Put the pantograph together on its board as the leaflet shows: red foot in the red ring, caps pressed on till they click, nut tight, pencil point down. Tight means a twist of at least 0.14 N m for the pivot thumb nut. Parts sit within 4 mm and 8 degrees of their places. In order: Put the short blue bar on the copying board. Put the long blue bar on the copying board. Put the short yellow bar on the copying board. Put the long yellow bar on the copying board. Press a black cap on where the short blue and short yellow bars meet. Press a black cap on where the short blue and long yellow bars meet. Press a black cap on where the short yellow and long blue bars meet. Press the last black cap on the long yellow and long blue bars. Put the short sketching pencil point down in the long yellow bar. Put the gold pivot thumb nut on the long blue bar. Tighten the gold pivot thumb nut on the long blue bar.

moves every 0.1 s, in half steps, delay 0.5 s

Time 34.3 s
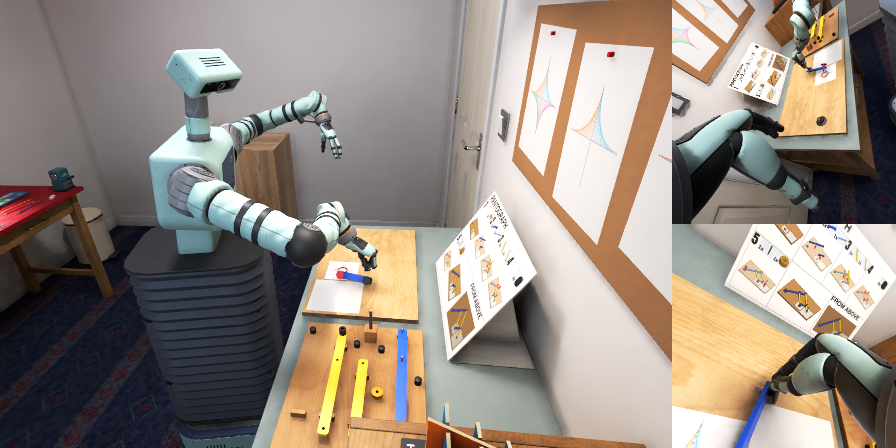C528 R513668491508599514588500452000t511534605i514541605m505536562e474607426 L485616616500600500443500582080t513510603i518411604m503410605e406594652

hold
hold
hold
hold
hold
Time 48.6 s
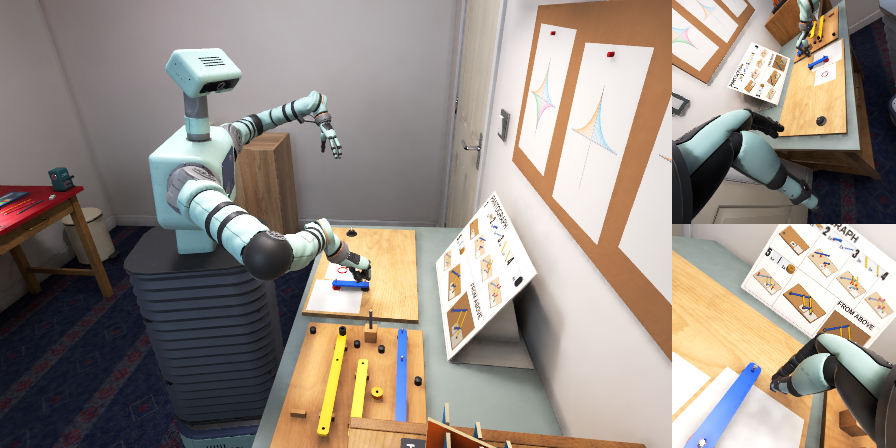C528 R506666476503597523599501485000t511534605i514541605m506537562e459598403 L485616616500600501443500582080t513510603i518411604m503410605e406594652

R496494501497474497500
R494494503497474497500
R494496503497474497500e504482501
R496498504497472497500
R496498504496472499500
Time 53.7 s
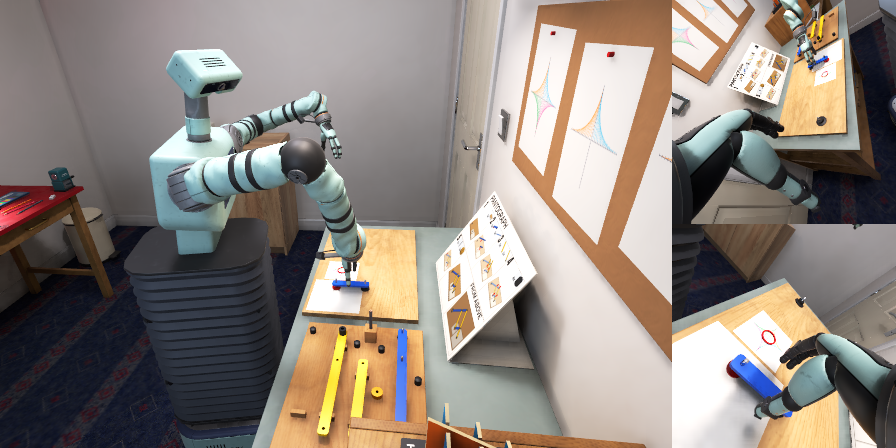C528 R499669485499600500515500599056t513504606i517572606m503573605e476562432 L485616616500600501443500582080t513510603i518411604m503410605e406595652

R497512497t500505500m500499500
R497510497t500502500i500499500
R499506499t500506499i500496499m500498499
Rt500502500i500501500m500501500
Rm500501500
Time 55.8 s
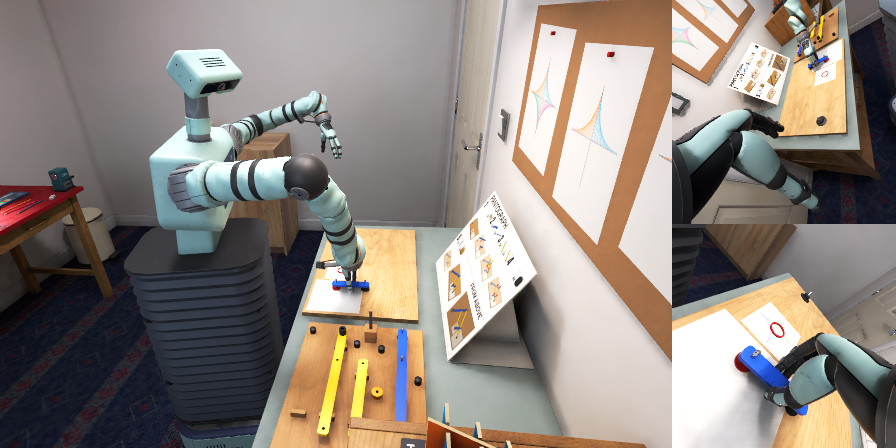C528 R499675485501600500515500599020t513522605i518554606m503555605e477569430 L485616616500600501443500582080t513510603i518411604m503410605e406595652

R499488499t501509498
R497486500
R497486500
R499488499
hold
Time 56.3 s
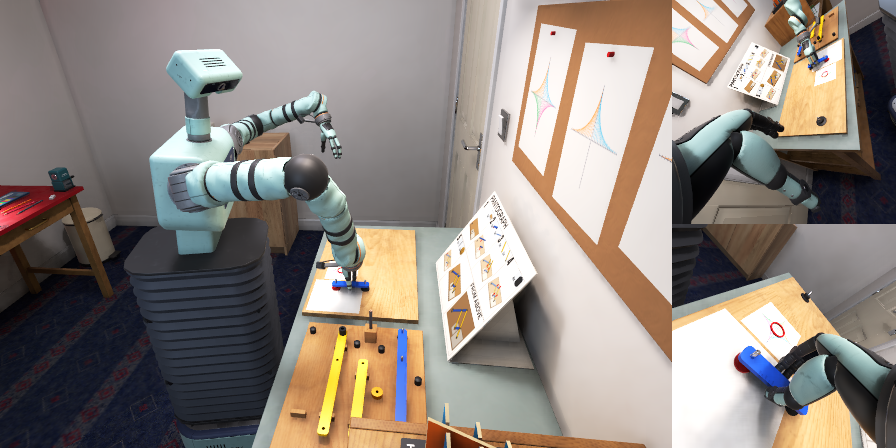C528 R499676485501600500515500599018t513523604i518553606m503554605e477569430 L485616616500600501443500582080t513510603i518411604m503410605e406595652

hold
R499496507500512500500
R499492516500524500500
R497492517500526500500
R497496514500526500500
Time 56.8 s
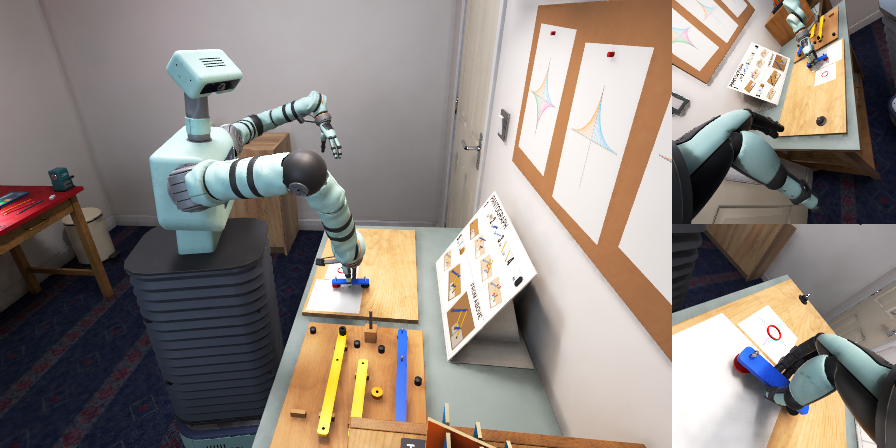C528 R499673485501600500515499599018t512523604i518553606m503554605e477567430 L485616616500600501443500582080t513510603i518411604m503410605e406595652

R499496516501528499500
R499494516501528499500
R500494514501526499500
R500496514501526499500
R500498517500528500500
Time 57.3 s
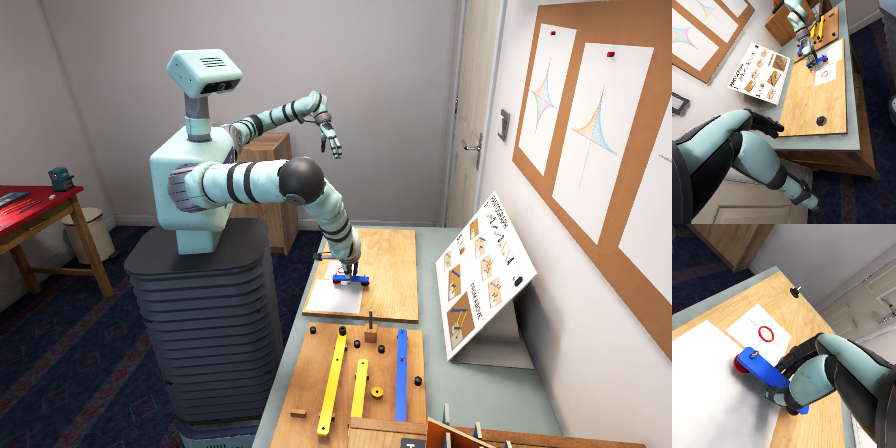C528 R499672488500600500529500596018t512523604i518552606m503554605e475571424 L485616616500600501443500582080t513510603i518411604m503410605e406595652

R499498518500528500500
R499498518501526499500
R500498517501526499500
R500500517501528499500
R499500516501528499500
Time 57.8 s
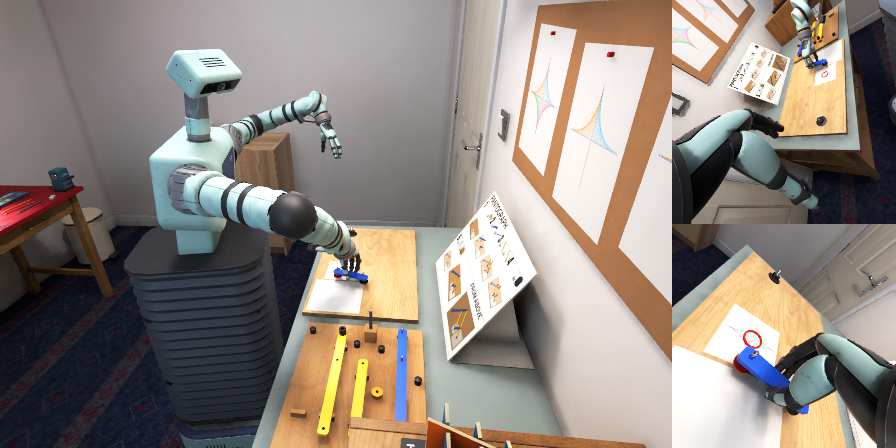C528 R499672493500600500555500584018t512523604i518552606m503554605e471587415 L485616616500600501443500582080t513510603i518411604m503410605e406595652

R497502517500526500500
R496502516499524499500
R496500510499516499500
hold
R499498499501500499500
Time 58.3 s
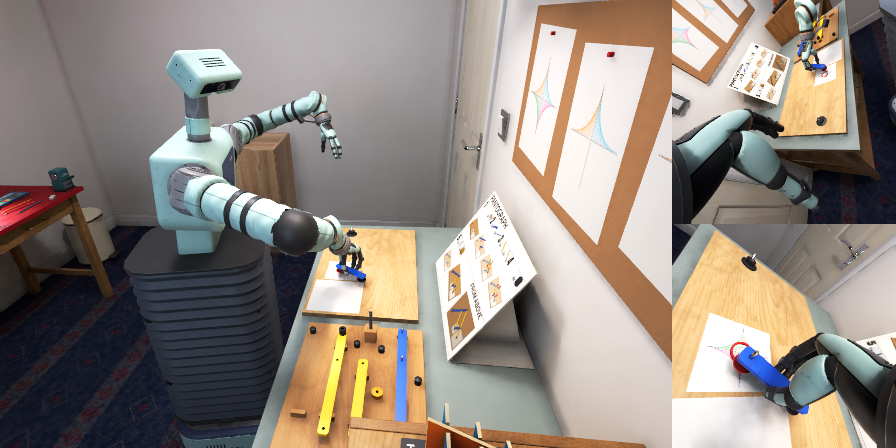C528 R500672498500600500573500568018t512523604i518552606m503554605e471594416 L485616616500600501443500582080t513510603i518411604m503410605e406595652

hold
hold
R499498499500498500500
R500502497
R500502497501498501500t502509498i499492498
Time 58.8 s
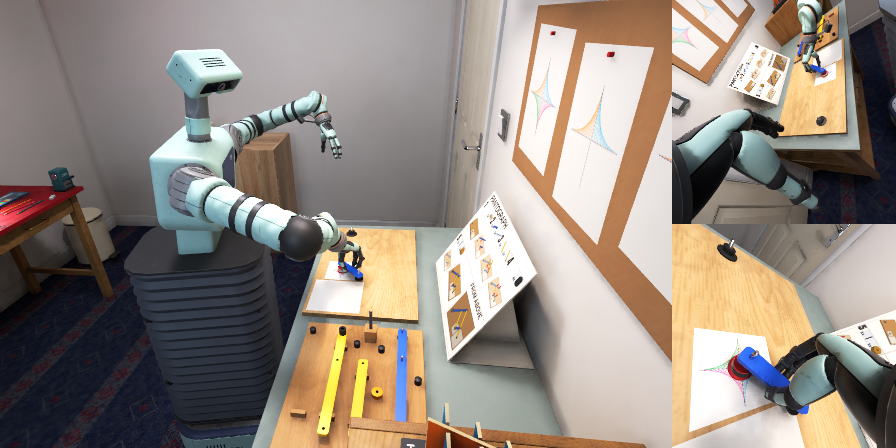C528 R500673501500600499584500554018t512523604i518552606m503554605e473599420 L485616617500600501443500582080t513510603i518411604m503410605e406595652

R500502497
R499502496500498500500
R499502496500498500500
hold
hold
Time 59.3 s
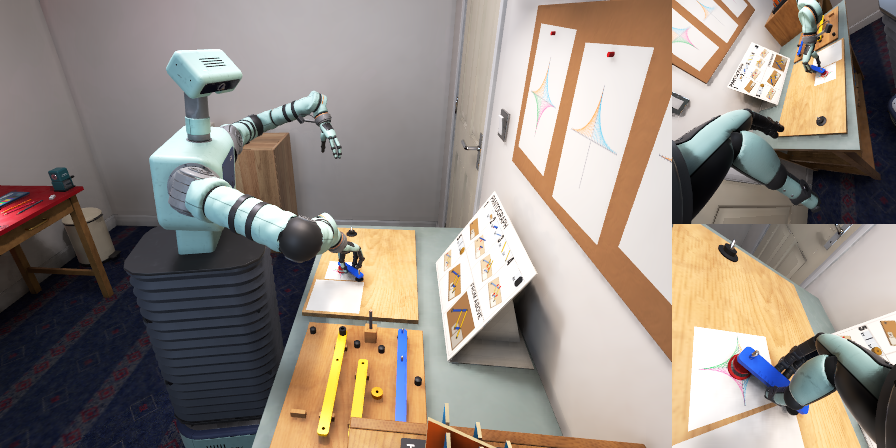C528 R500673501501600500583499555018t512523604i518552606m503554605e473599420 L485616616500600501443500582080t513510603i518411604m503410605e406595652

hold
hold
R497496500
R497498500
hold
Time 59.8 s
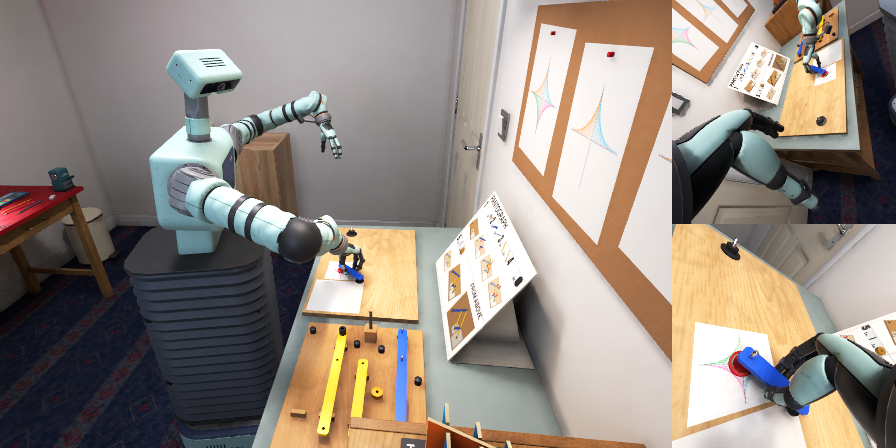C528 R500674501500600500583500556018t513523605i518552606m503554604e473599419 L485616616500600501443500582080t513510603i518411604m503410605e406595652

R499500499
R499500499
R499500499
R497502500
hold
hold
R499496499
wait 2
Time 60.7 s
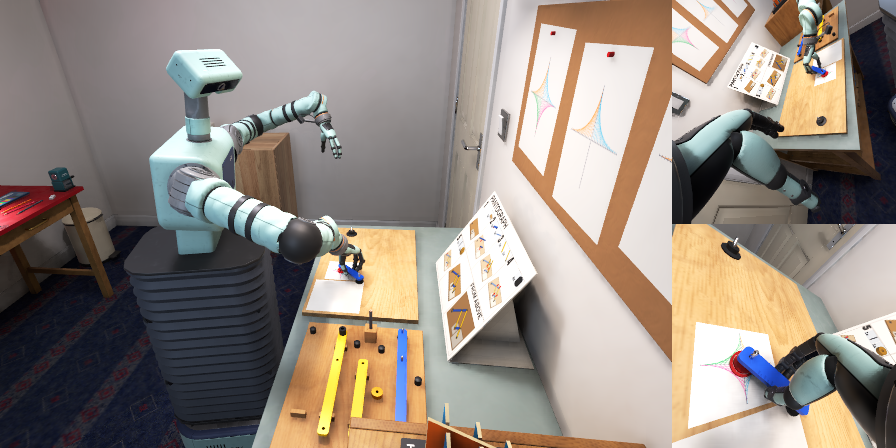C528 R500675501500600500583500556018t513523605i518552606m503554604e473600420 L485616616500600501443500582080t513510603i518411604m503410605e406595652

R499496499501496501500
R500496500501494501500
hold
R499496499
hold
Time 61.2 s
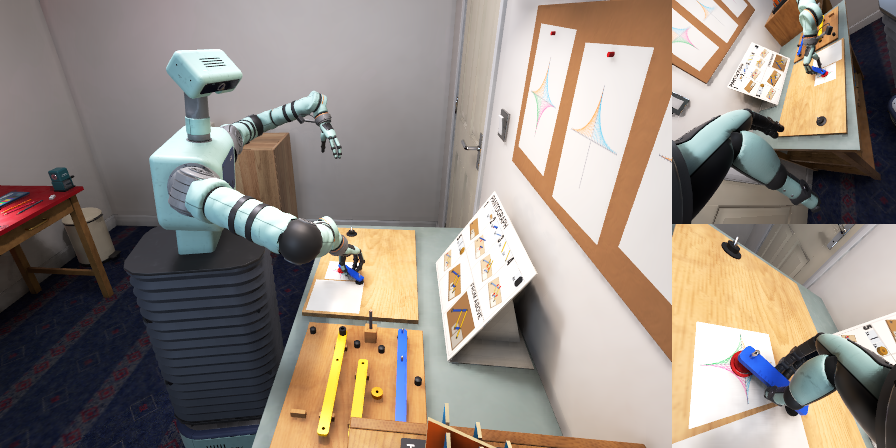C528 R500675501500600500583500556018t513523605i518552606m503554604e473600420 L485616616500600501443500582080t513510603i518411604m503410605e406595652

hold
Rt501507499i500493498m500499500
Rt500502499i500498499m500499500
Rt500499500i500501500m500501500
Rt500499500i500502500m500502500
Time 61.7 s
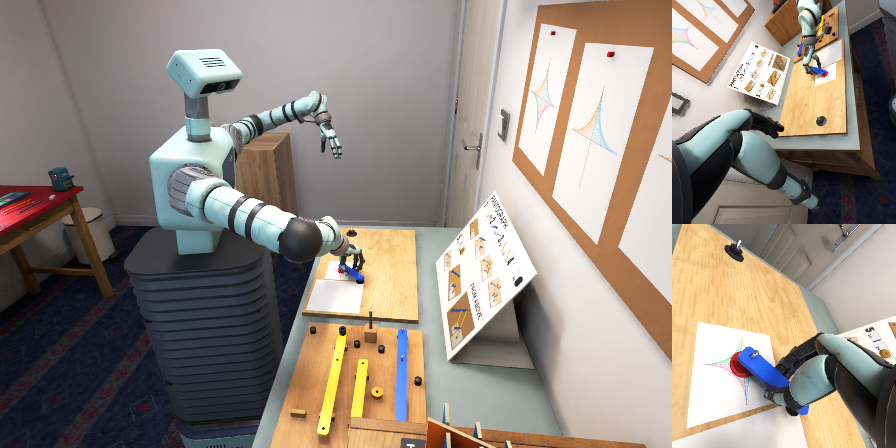C528 R500675501499600501581500558018t513523605i518552606m503554604e473599420 L485616616500600501443500582080t513510603i518411604m503410605e406595652

Rt500499500i500502500m500503500
Rt500498500i500502500m500503500
Rt500495500i500506500m500506500
Rt500493500i500510500m500507501
Rt500495500
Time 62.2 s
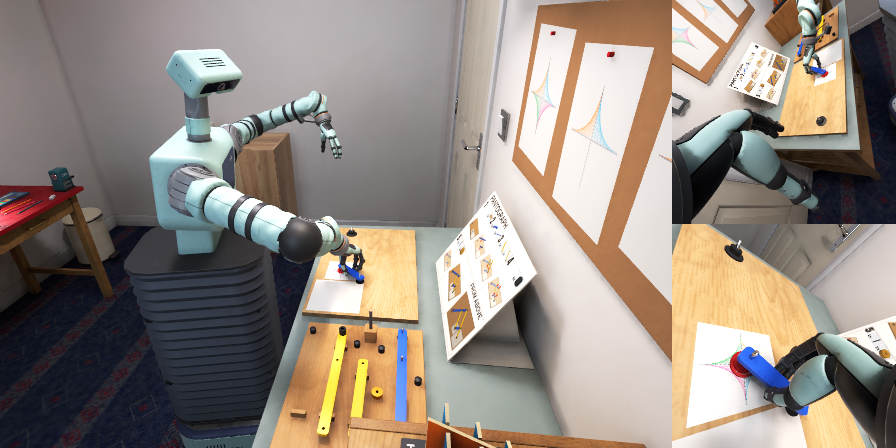C528 R500675501499600501581500558020t513521605i518553606m503554605e473599420 L485616616500600501443500582080t513510603i518411604m503410605e406595652

Rt500498500i500504499m500503500
hold
hold
hold
hold
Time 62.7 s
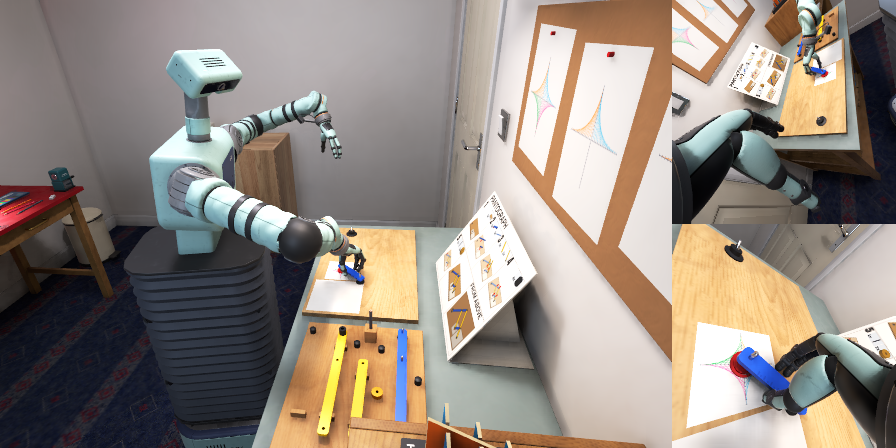C528 R500675501499600501581500558031t513517605i518560606m503561605e473599420 L485616616500600501443500582080t513510603i518411604m503410605e406595652

R497486497
R497472497
R499462499
R500458500
R499456499
R497458500
R499472499
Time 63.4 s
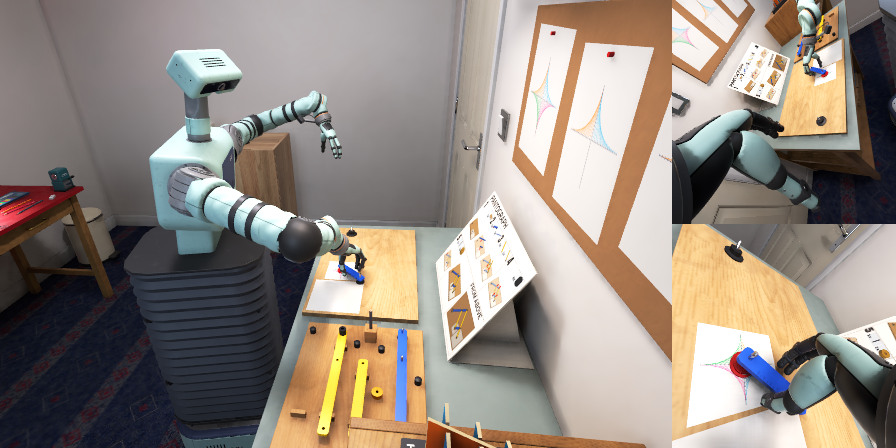C528 R500674501499600501581500558037t512514605i518564605m503564605e473599419 L485616616500600501443500582080t513510603i518411604m503410605e406595652

hold
hold
hold
R497498500e507482510
Re514456522
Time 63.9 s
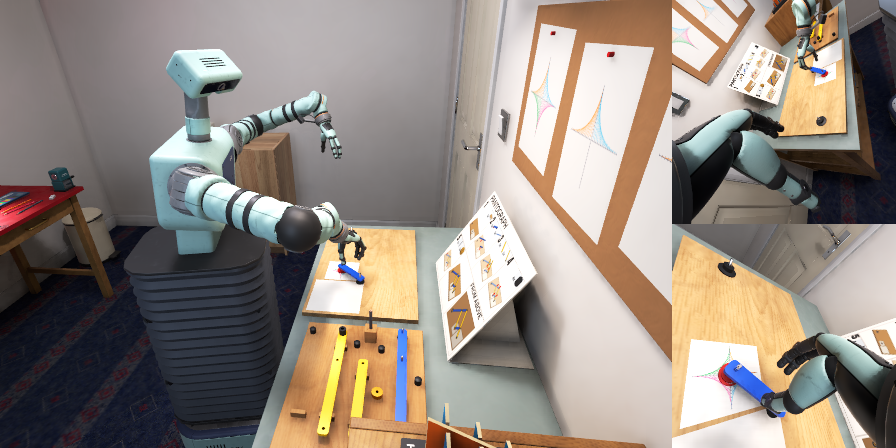C528 R500663501500600501581500558037t512514605i518564605m503564605e473591418 L485616616500600501443500582080t513510603i518411604m503410605e406595652

Re517440531
Re517434539
R499496499500500500500e516436544
Re513438547
Re509456537
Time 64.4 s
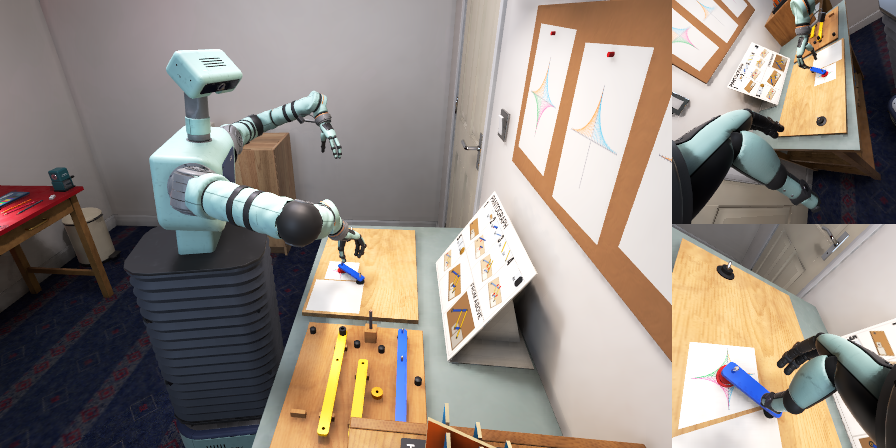C528 R500663501499600501581500558037t512514605i518564605m503564605e473589418 L485616616500600501443500582080t513510603i518411604m503410605e406595652

hold
hold
hold
R504494487500488500500
R508488477500476500500
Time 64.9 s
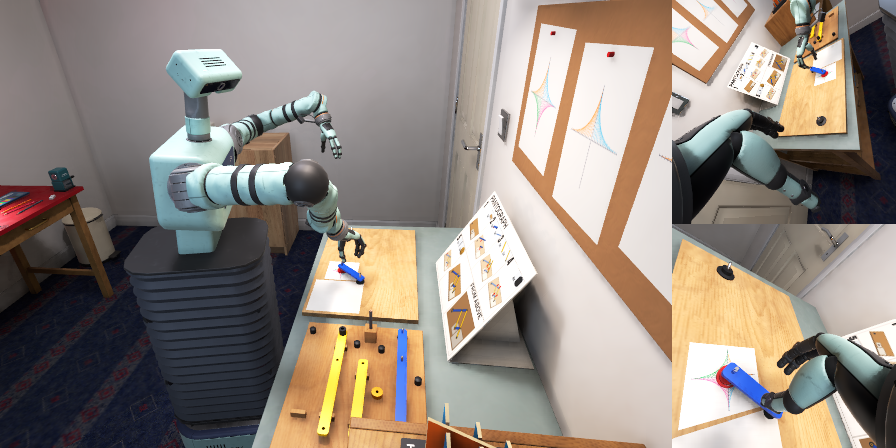C528 R500662502500600501581500559037t512514605i518564605m503564605e478570430 L485616617500600501443500582080t513510603i518411604m503410605e406594652

R507484473500472500500
R503486472500472500500
R505486472500472500500
R508486472500472500500
R508488472500472500500
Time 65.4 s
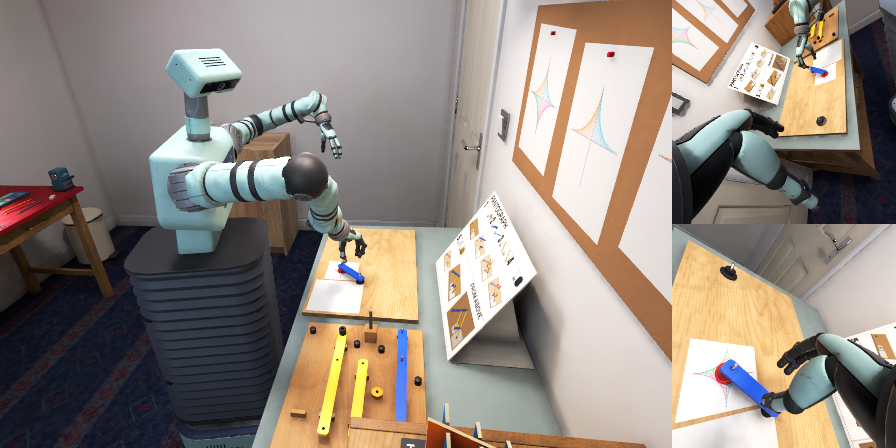C528 R501662500499600501577500564037t512514605i518564605m503564605e477569429 L485616616500600501443500582080t513510603i518411604m503410605e406594652

R507490470500472500500
R508490472500472500500
R510490473500472500500
R510490470500472500500
R510488470500472500500
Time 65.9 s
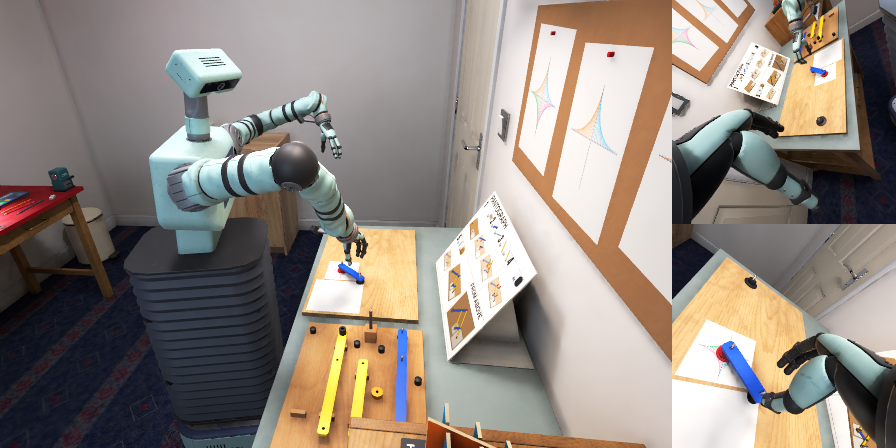C528 R503659492500600501557500582037t512514605i518564605m503564605e473562425 L485616616500600501443500582080t513510603i518411604m503410605e406594652

R510486470500472500500
R508488469499472501500e499496501
R507490467499472501500
R508494466500472500500e500512489
R510492467500472500500e500516486
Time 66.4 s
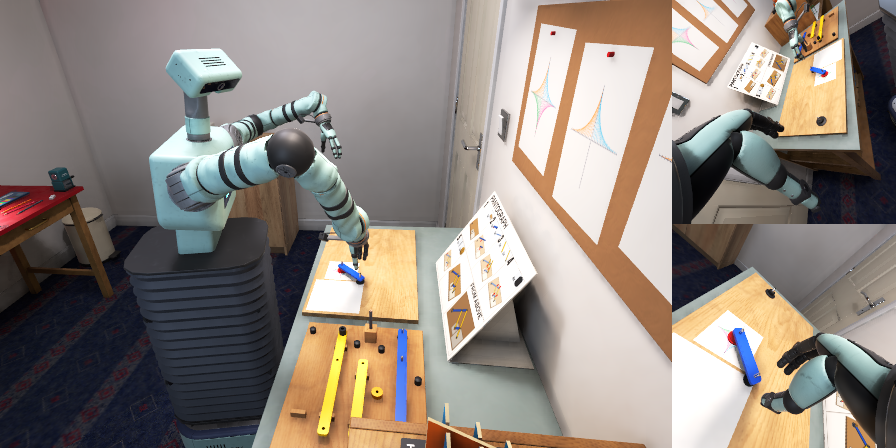C528 R506656485500600501533499594037t512514605i518564605m503564605e471556427 L485616616500600501443500582080t513510603i518411604m503410605e406594652

R510492467500472500500e501518487
R510492467500472500500e501520487
R510490467500472500500e501522487
R511492469500472500500e501524487
R512490470500472500500e506526491
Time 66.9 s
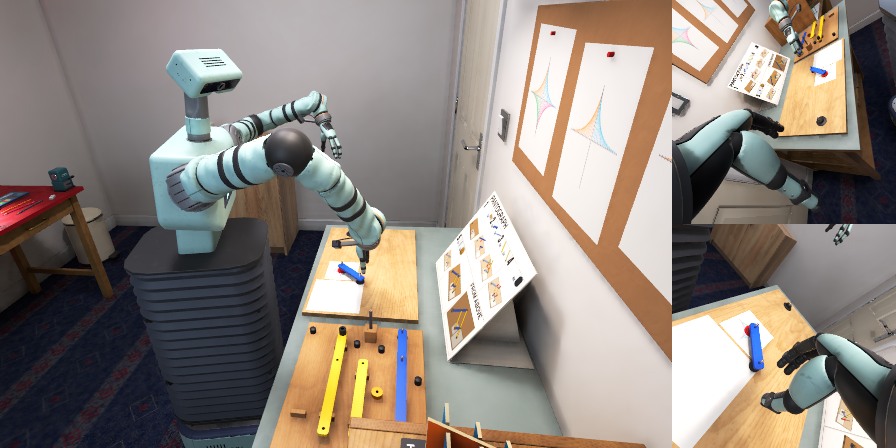C528 R509654476499600501506499600037t512514605i518564605m503564605e471555426 L485616616500600501443500582080t513510603i518411604m503410605e406594652

R512488467499472499500e506524494
R511494466500472500500
R514492469500472500500e508528500 Le503502500
R514490469500472500500
R512492465500474500500e511526506
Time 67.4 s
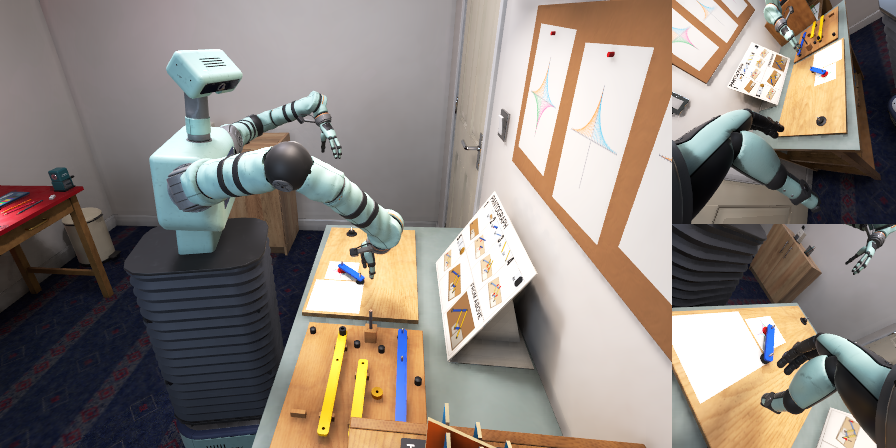C528 R512652468499600501478499598037t512514605i518564605m503564605e470561422 L485616616500600501443500582080t513510603i518411604m503410605e406595652

R514490463499472499500
R514492463499472499500
R514492469500474500500
R507496482499484501500
hold
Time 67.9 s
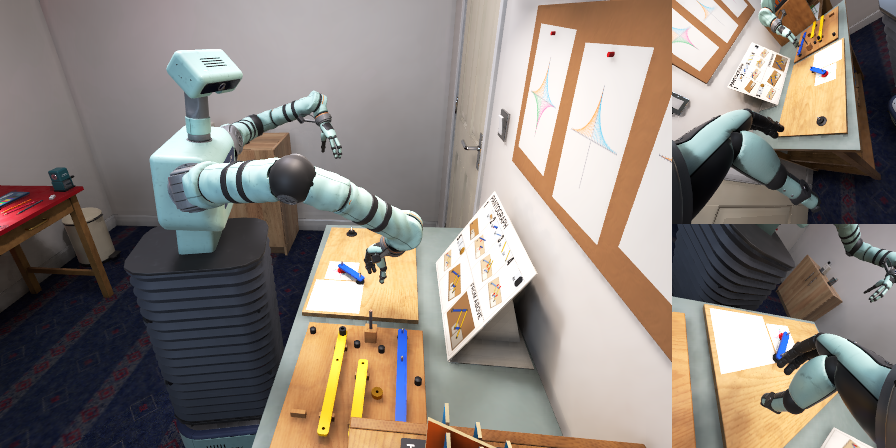C528 R516650457499600501451499587037t512514605i518564605m503564605e472568421 L485616616500600501443500582080t513510603i518411604m503410605e406595652

hold
hold
hold
R497496497 L499496499
Re500506494 L499494499e503500500
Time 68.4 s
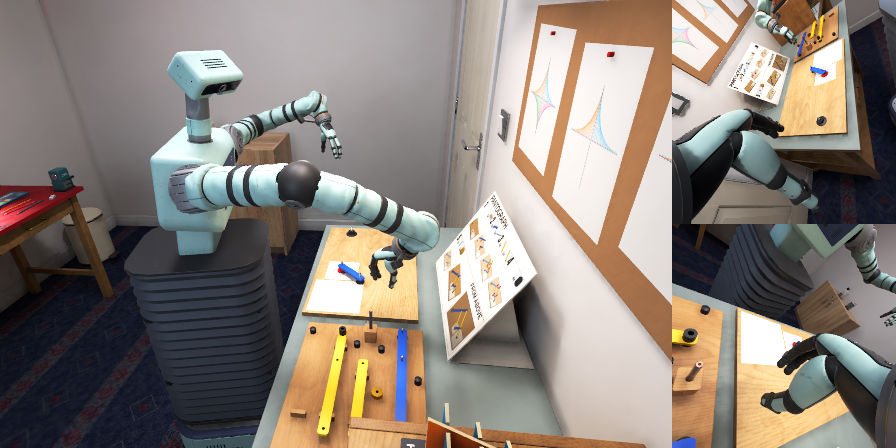C528 R519649451499600500436499577037t512514605i518564605m503564605e475571424 L485616616500600501443500582080t513510603i518411604m503410605e406595652

R497496500e498510490 Le504502501
Re498510490 L496496499e504508501
R499494499e498510490 Le506510503
R499494499e498512490 Le507512501
Re497516489 Le510514501
Re497516489 Le509516503
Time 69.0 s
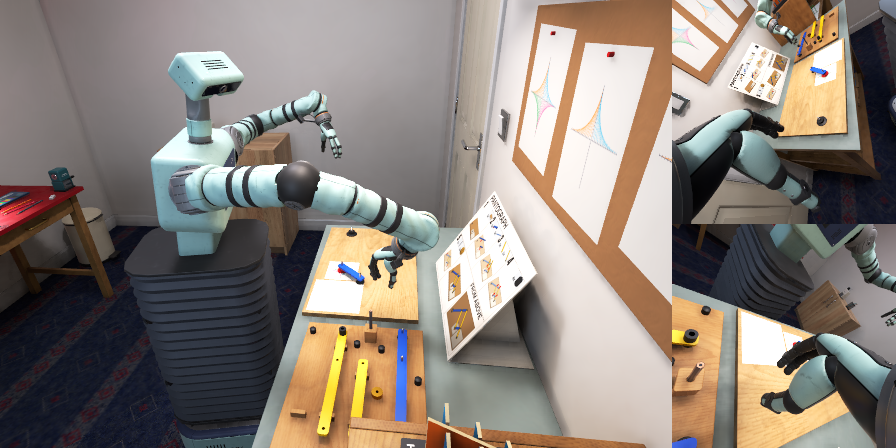C528 R519649451499600500436500577037t512514605i518564605m503564605e475571423 L485616616500600501443500582080t513510603i518411604m503410605e406594652

Re497518492 Le510516501
Re499516493 Le510516498
Re498524490 Le513522498
Re497526489 Le516524498
R499498499e500524492 L499498499e514522500
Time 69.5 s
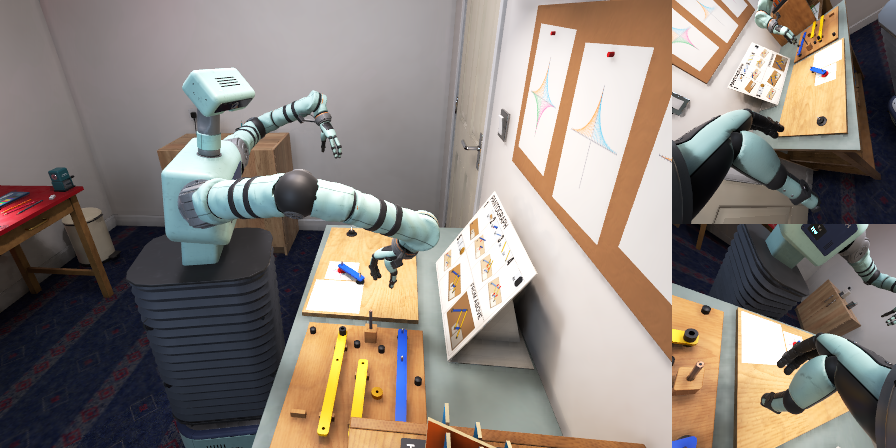C528 R519649451499600500436500577037t512514605i518564605m503564605e474574420 L485616616500600501443500582080t513510603i518411604m503410605e408597652

Re501518496 Le510514498
R496498499
Re504512501 L494500500e506506500
L496498499
hold
